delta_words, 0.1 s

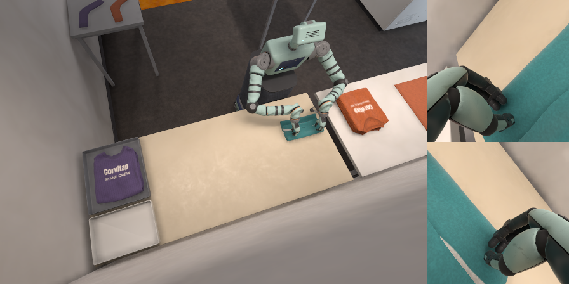R 634 1389 592, -1 100 0, 33 0 -94, 6, tips 14 33 102, 18 50 104, 3 53 105. L 820 1389 632, 0 100 0, -26 -1 96, 15, tips 13 -26 104, 18 -54 105, 3 -54 105. Base. Camera 1430, 2 94 34, 100 -3 0

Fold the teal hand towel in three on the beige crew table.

R down 8 tipaway 0 open 11t499492502i500505501m500502501 L down 8 tipaway 0 open 2t500502501i500499500m500500500
